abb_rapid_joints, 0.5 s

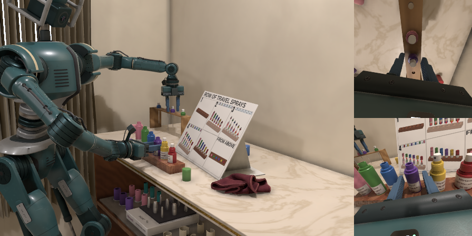R joints 59 21 -112 97 -63 -39 -55, 427 120 73, 55 83 -8, 83 -55 0, 45. L joints 96 93 -104 84 91 -82 -66, 346 608 134, 2 0 -100, 84 55 1, 41. Torso joints 410. Base. Camera 956 -1338 497, -28 94 -20, 96 29 0
T_ROB_R: MoveAbsJ [59.1,20.6,-112.0,97.4,-62.7,-39.0,-54.9], vmax, fine, tool0;
T_ROB_R: g_MoveTo 45.0;
T_ROB_L: MoveAbsJ [96.1,93.3,-103.5,83.8,90.7,-81.6,-66.2], vmax, fine, tool0;
T_ROB_L: g_MoveTo 41.1;
Set_torso [410.2];
Set_base [0.0,0.0,0.0];

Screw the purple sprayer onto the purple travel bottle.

T_ROB_R: MoveAbsJ [59.1,18.1,-111.1,94.5,-61.7,-38.0,-54.7], vmax, fine, tool0;
T_ROB_L: MoveAbsJ [95.6,93.1,-103.9,83.6,90.9,-80.8,-66.3], vmax, fine, tool0;
T_ROB_L: g_MoveTo 1.2;
Set_base [0.1,-0.2,0.0];
